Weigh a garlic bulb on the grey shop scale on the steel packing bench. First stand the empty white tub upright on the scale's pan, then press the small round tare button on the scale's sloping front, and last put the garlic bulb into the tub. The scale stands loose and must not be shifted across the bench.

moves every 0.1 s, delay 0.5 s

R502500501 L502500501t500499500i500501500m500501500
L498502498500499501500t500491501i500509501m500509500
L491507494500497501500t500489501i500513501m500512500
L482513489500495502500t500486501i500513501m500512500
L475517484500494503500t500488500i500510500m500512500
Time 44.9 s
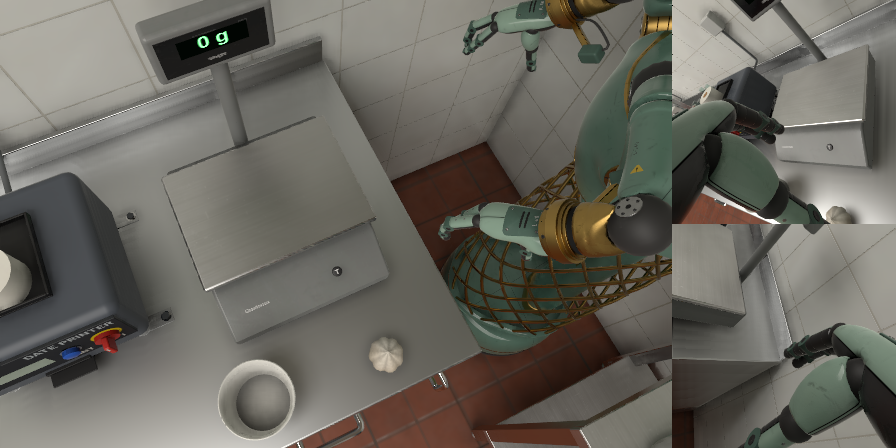C569 R565671384500600500406500535081t513490603i518589604m503590605e621631422 L549659305500600500594500465080t513510603i518411604m503411605e596629339

L470521480500492504500t500495500i500502500m500501500
L467523478500491505500t501485499i500509499m500505499
L466523478500491505500t500497500i500501500m500501500
L466523478499491505500t500486498i500509499m500507499
L466523479499491505500t499504500i500498500m500502500
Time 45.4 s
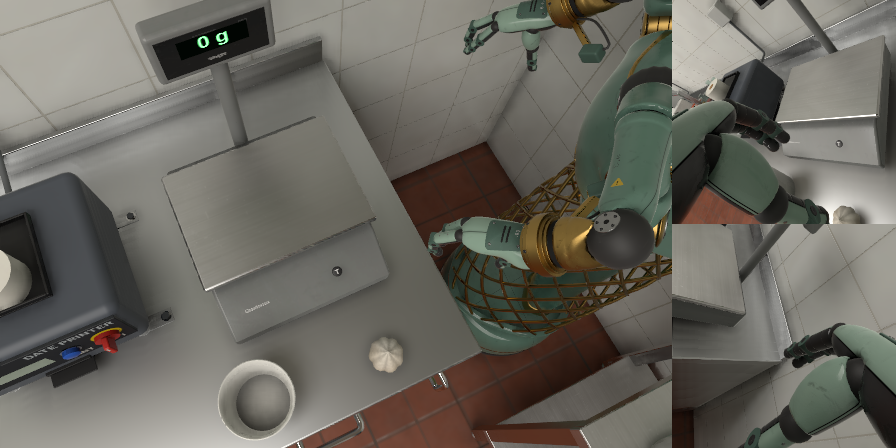C569 R566671384500600500406500535081t513490603i518589604m503590605e621631422 L539665299497600500596503473054t513494605i518428606m504427605e590630336

R502500501 L466523479500490506500i500498500
L466523478500490506500
L466523478500491505500t500504500
L466524478499491505500
L466524478499491505500
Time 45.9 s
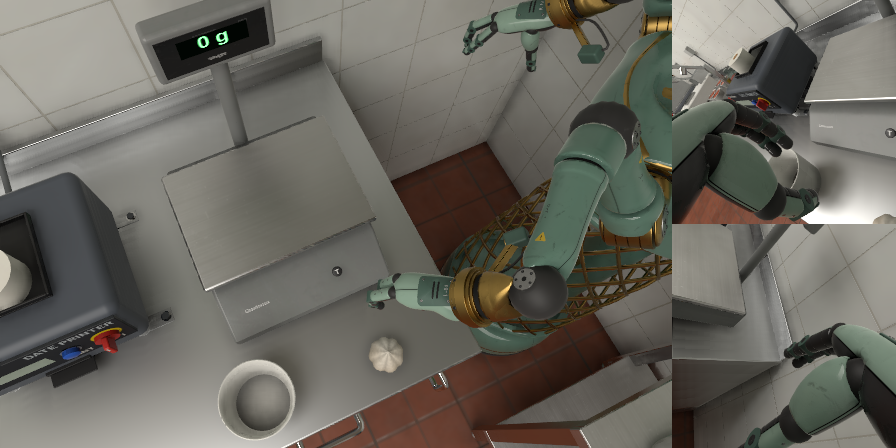C569 R565671384500600500406500535081t513490603i518589604m503590605e621631422 L521677287490600500599510488038t513483604i518434605m504431605e577636328

L467525479500491506500
L469529481500491506500
L474531484500491506500
L481532488500491506500
L490528493499492505500
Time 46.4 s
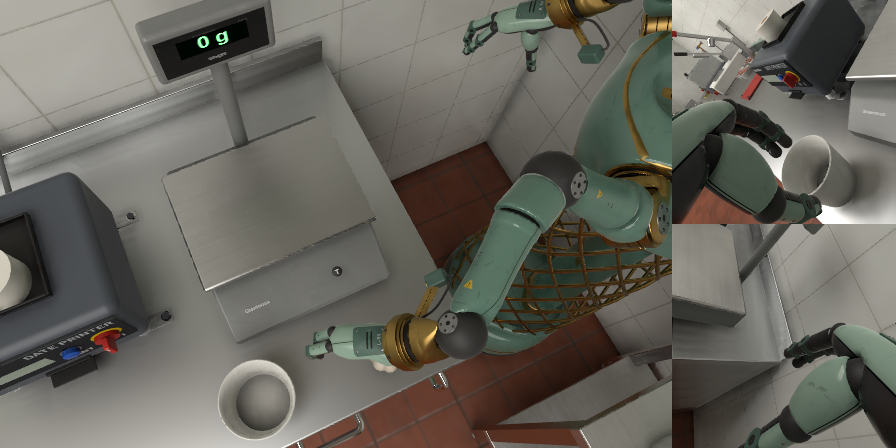C569 R565671384500600500406500535081t513490603i518589604m503590605e621631422 L501691274483598497598517505048t512491604i518430605m504430605e565648317

L497520498499494503500
L501511501500496502500
hold
hold
L502500501
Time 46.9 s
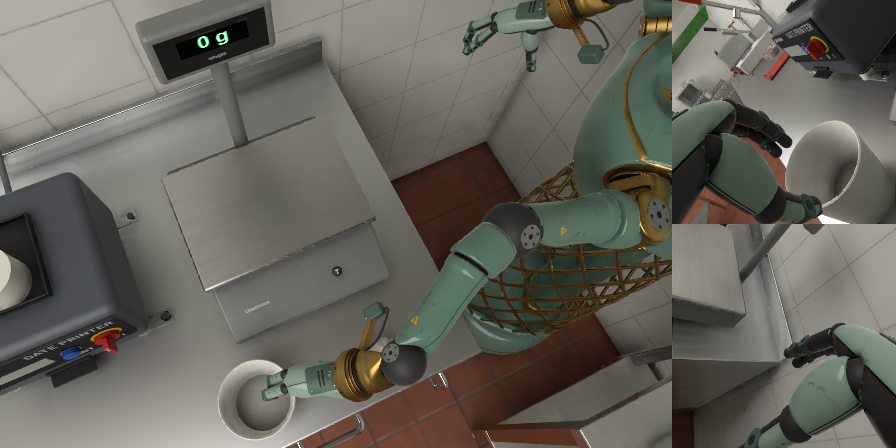C569 R565671384500600500406500535081t513490603i518589604m503590605e621631422 L487708266475597494594526521048t512491604i518430605m504430605e559662310

Lt500498500i500501500
L502504501t500494500i500505500m500509500
L502510502m500510500
L502517502t500495500i500505500m500505500
L502523502t500496500i500505500m500503500
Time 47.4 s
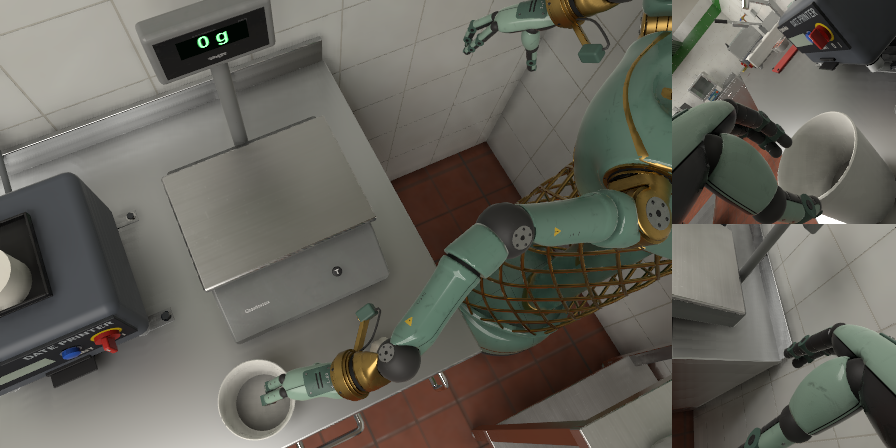C569 R566671384500600500406500535081t513490603i518589604m503590605e621631422 L487711266473596493593527524048t512491604i518430605m504430605e558664311

L502526501t500496500i500505500
L501526501t501500500i500501500m500500501
L501521501t501492499i500505499m500503500
L502514501t501500500i500501500m499500500
L502507501t500493499i500506499m500503499
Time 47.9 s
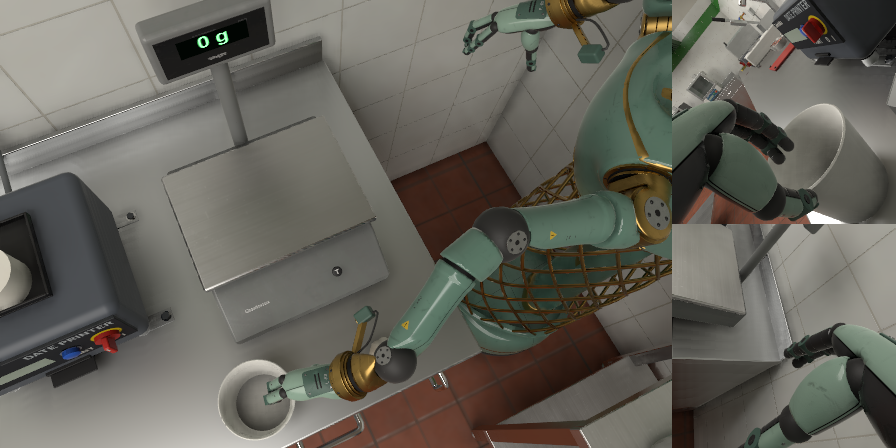C569 R565671384500600500406500535081t513490603i518589604m503590605e621631422 L487718266473596493593527524035t512485604i518436605m504438605e557667310

L503502501t499501500i500499500m500499500
hold
hold
hold
hold
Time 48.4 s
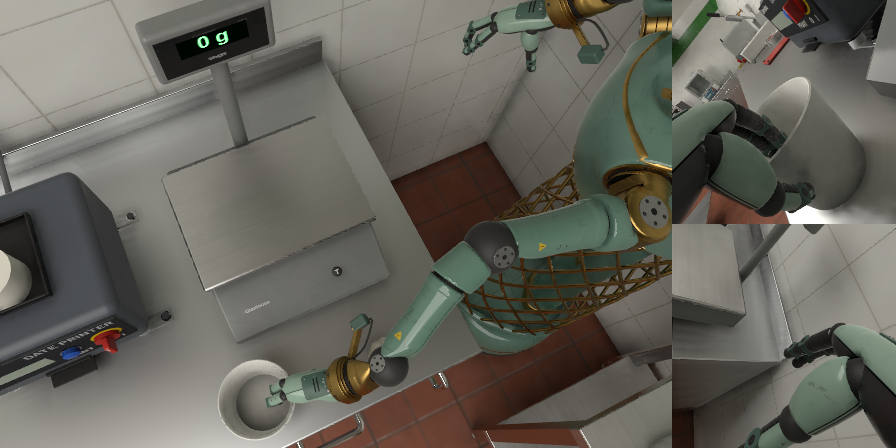C569 R565671384500600500406500535081t513490603i518589604m503590605e621631422 L486729266474596493593527524026t513480604i518441605m503440605e556674308

hold
L505499503
hold
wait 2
Lm500501500
Lt500496500i500503500m500505500
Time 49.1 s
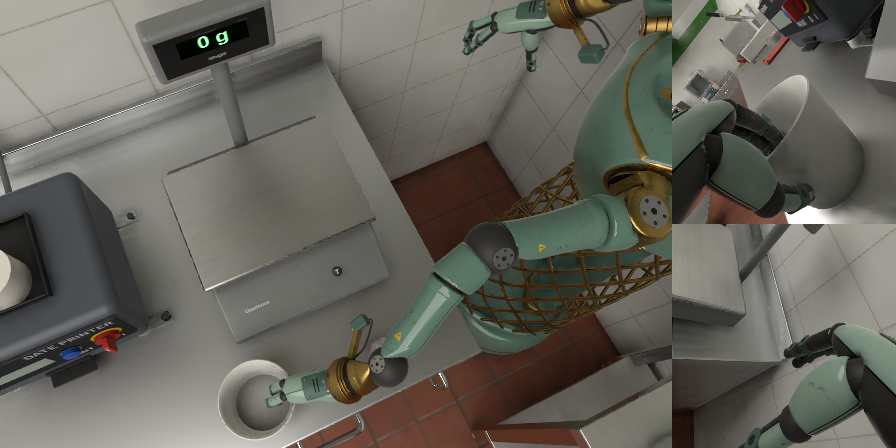C569 R565671384500600500406500535081t513490603i518589604m503590605e621631422 L486729266474596493593527524028t513481604i518440605m503439605e556673309

hold
Li500503500m500505500
Lt500497500i500503500m500505500
Li500503500m500505500
Lt500497500i500503500m500505500
Li500503500m500505500
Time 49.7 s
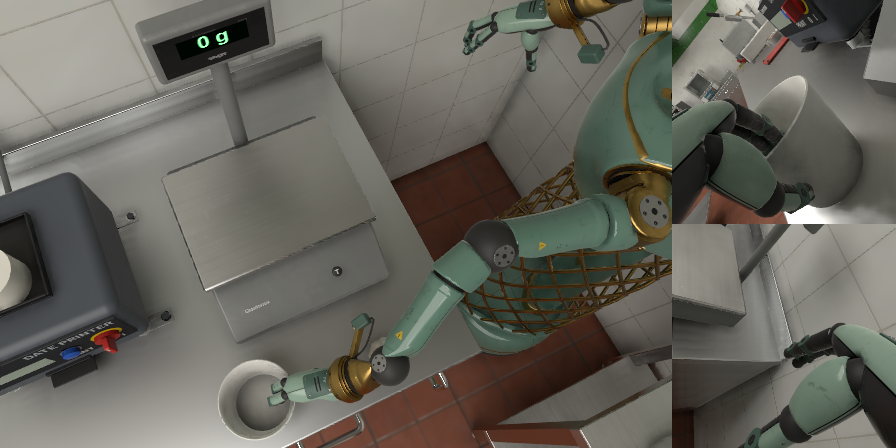C569 R565671384500600500406500535081t513490603i518589604m503590605e621631422 L486729266473596493593527524022t513478604i518443605m503444605e556673309

Lt500497500i500503500m500505500
Lt500497500i500503500m500505500
Lt500497501i500504501m500505500
Lt500497501m500505500
Lt500496500i500505500
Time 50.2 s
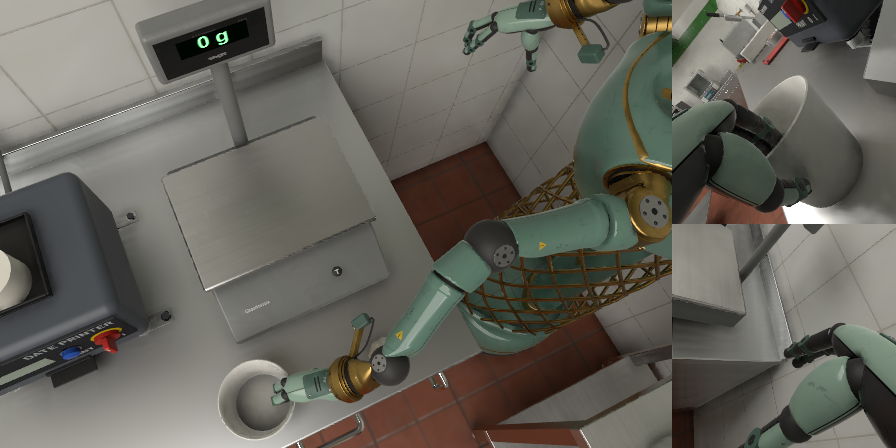C569 R565671384500600500406500535081t513490603i518589604m503590605e621631422 L486729266473596493593527524013t513475604i518446605m503450605e556673309

Lt500496500i500507500m500501500
Lt500499499i500507499m500500499
L503493501t500491497i500505497m500505497
L503484501500501500500t502480492i499510494m501509495
L503472504500504500500t503470485i499515491m501512494
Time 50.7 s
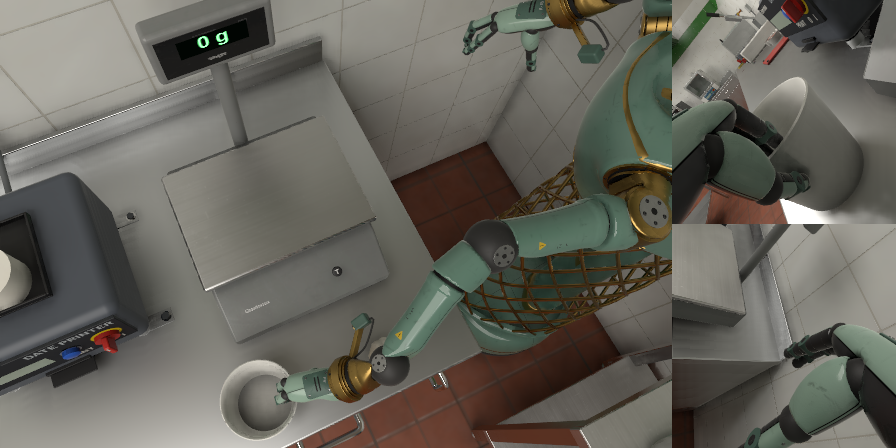C569 R565671384500600500406500535081t513490603i518589604m503590605e621631422 L486729266473596493593527524004t513471605i518452606m503456606e556673309

L504460508500507500500t503471485i498517491m501512494
L507454514500509501500t503473486i499517491m500513493
L508454522500510501500
L508459527500509500500
L508465530500508500500
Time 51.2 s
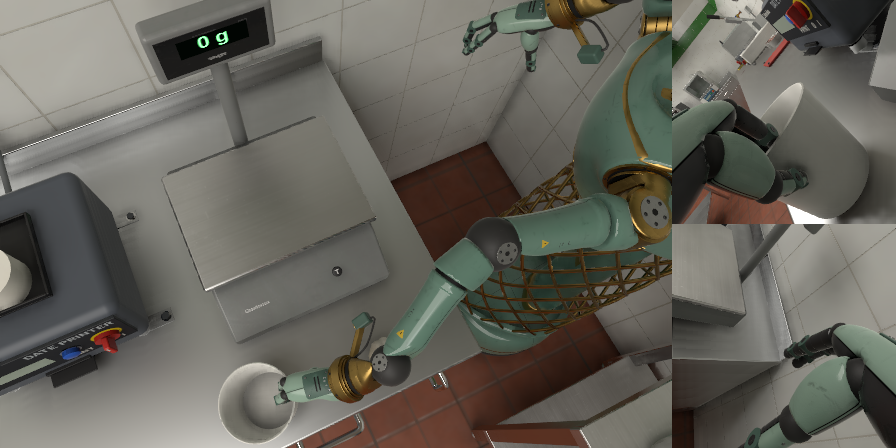C569 R565671384500600500406500535081t513490603i518589604m503590605e621631422 L486722266474596494594527522000t514468604i517456604m504456606e557669309

L507473526500507500500
L505482518500505500500
L504490510500503500500
L503497504
hold
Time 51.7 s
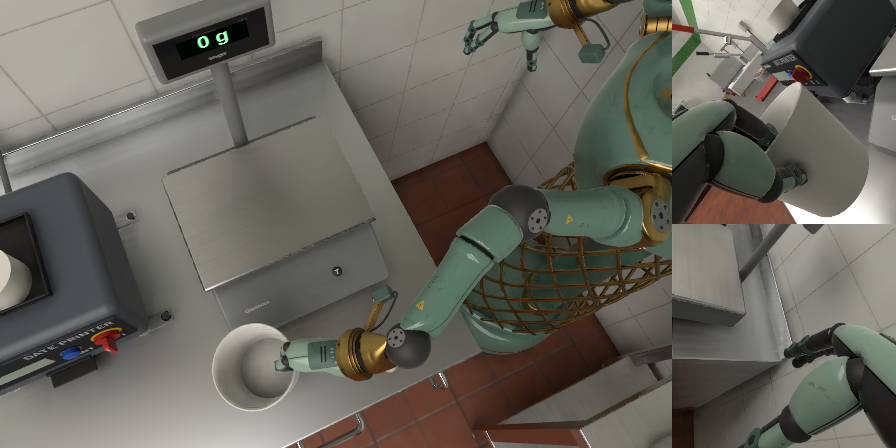C569 R566671384500600500406500535081t513490603i518589604m503590605e621631422 L489698278472596498596528506000t514467604i518456605m504456606e561654316

hold
hold
Le500500495
Le504495490
Le505494488
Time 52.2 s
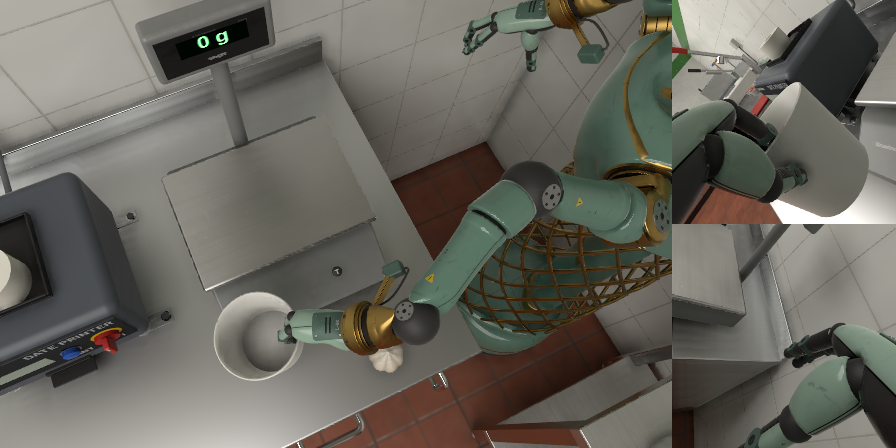C569 R565671384500600500406500535081t513490603i518589604m503590605e621631422 L490694283473596500596527501000t514467604i518456605m504456606e563651319

L503499501t501474487m501514492e505495488
L504499509500502500500e505494496
L506499519500504500500
L509498533500507500500
L511498544500510500500
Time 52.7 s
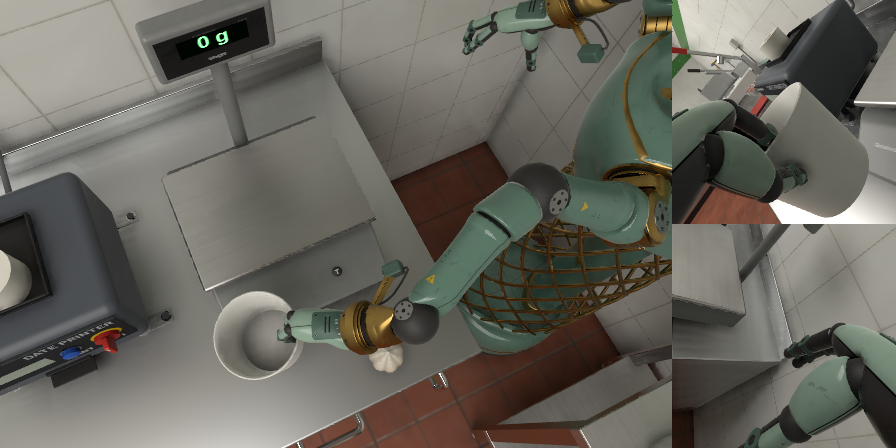C569 R565671384500600500406500535081t513490603i518589604m503590605e621631422 L490694283473596500596527501000t514467604i518456605m504457606e565648317

L512498549500511500500
L513499551500511500500
L513499551501512500500
L513499551501512500500
L512499551501511500500
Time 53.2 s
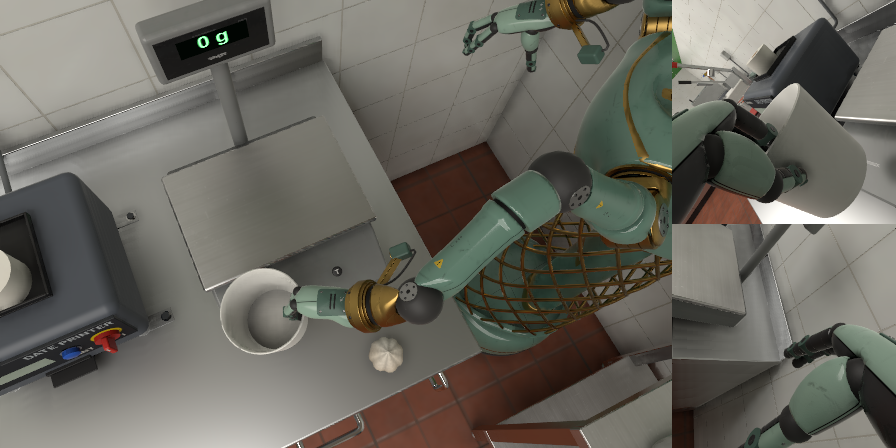C569 R565671384500600500406500535081t513490603i518589604m503590605e621631422 L493693299473596503596527489000t514467604i518456605m503457606e570642322

L512499551501511500500e510497515
L512504547500511500500e507499510
L510509539500510500500e502502510
L507513525501506500500
L504517511t500474486i498516491m501514491
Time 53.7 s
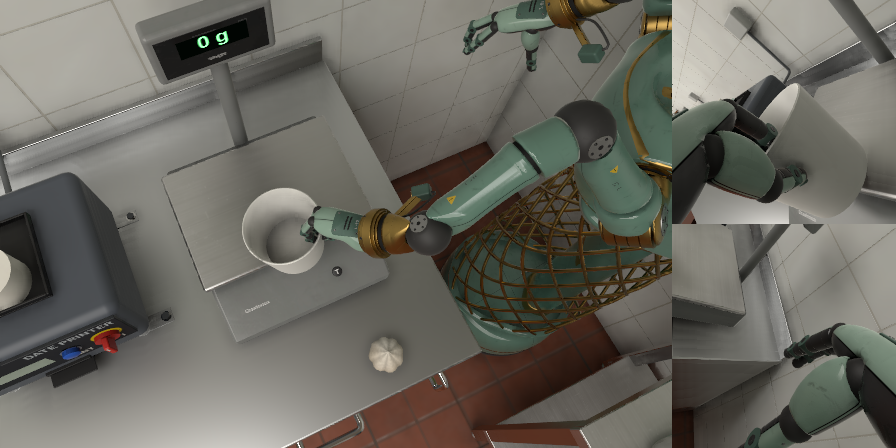C569 R565671384500600500406500535081t513490603i518589604m503590605e621631422 L499693328474596509591528469000t514467604i518456605m503457606e577638335

L502516503
L502511500
L502506500i498515492m500514491
hold
hold
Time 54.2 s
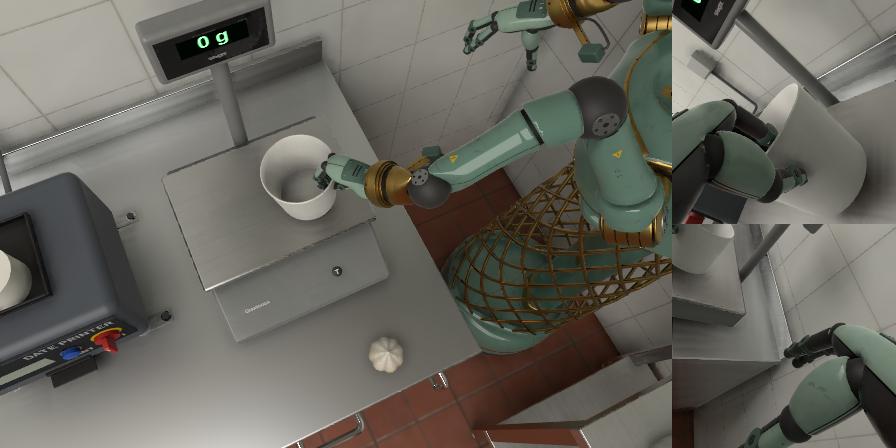C569 R566671384500600500406500535081t513490603i518589604m503590605e621631421 L502699343475596511587528459000t514467604i518456605m503457606e579638339

hold
L502499500
hold
hold
L501500499
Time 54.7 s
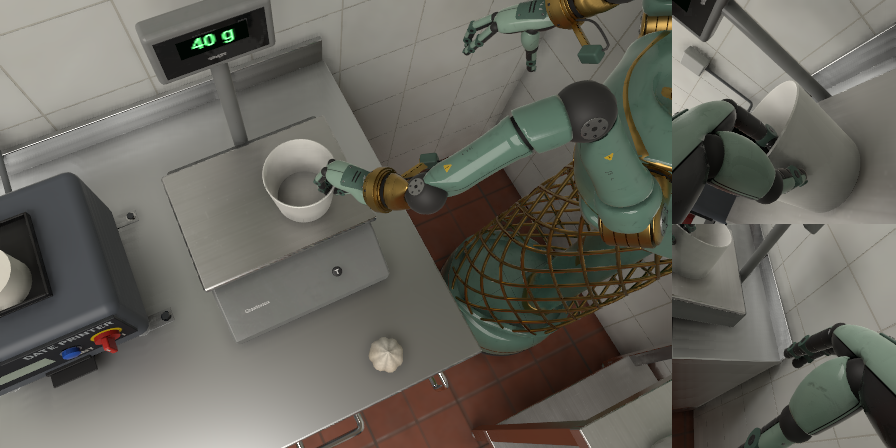C569 R566671384500600500406500535081t513490603i518589604m503590605e621631421 L502702343475596512587528459000t514467604i516456604m504458605e577639339

hold
hold
hold
Lt499485494i501509496m500507496
Lt500499500i500501500m500501500
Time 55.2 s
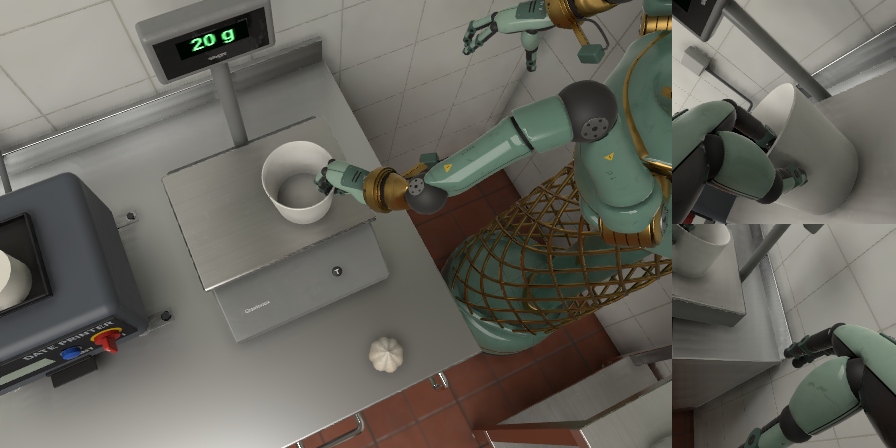C569 R565671384500600500406500535081t513490603i518589604m503590605e621631421 L502702342475596512587528459000t514467604i516456604m504458605e577639339

Lt500501500i500499500m500499500
Lt500502500i499498500m500498500
Lt500503499i499497499m500496499
Lt500506500i500492500m500488501
Lt499514500i501484501m500484500
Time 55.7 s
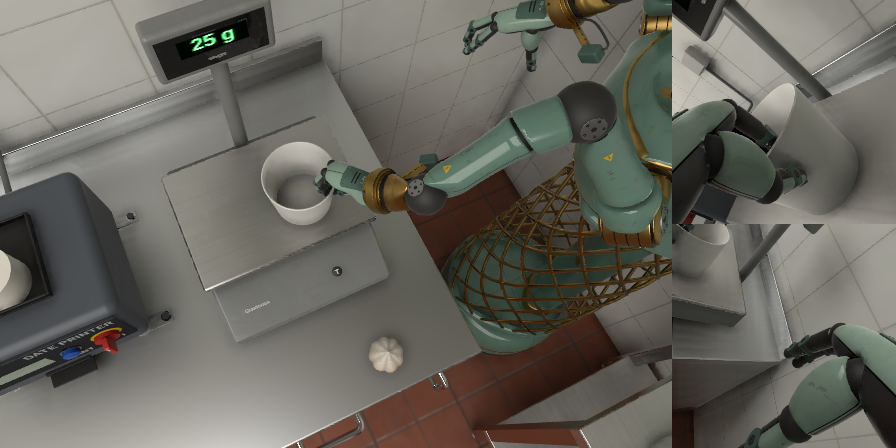C569 R565671384500600500406500535081t513490603i518589604m503590605e621631421 L502702342475596512587528459000t514468604i516456604m503457605e577639339

Lt499511500i502487501m500486500
hold
Lt500503500i501497500
hold
hold
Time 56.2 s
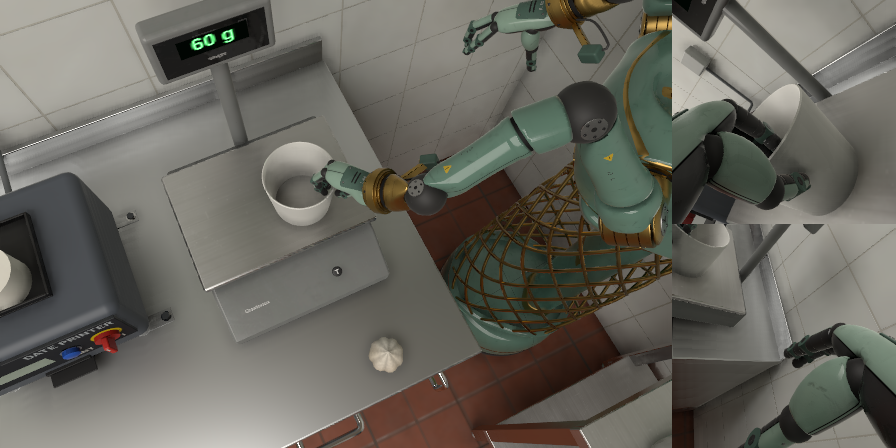C569 R565671384500600500406500535081t513490603i518589604m503590605e621631421 L502702342475596512587528459023t513479604i516443605m504443606e577639339

L502496501
L502488500
L504478498
L506468495
L509470485499501499500
L513486470498500497500
